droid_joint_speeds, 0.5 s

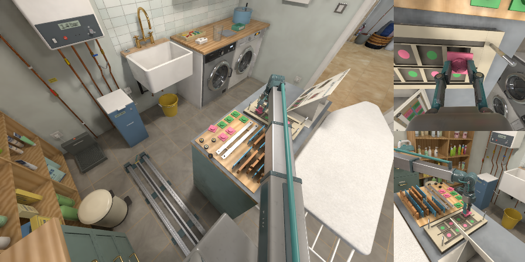R joints -30 91 211 243 2 -87 22, 856 466 911, 5 6 -100, -13 99 6, 32. Torso joints 630. Base. Camera 6 225 1613, 42 45 -79, 73 -68 0

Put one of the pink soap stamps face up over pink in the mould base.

[0.00, -0.03, -0.001, -0.001, 0.00, 0.03, -0.02, 1.00, 0.000, 0.000, 0.000, 0.000]
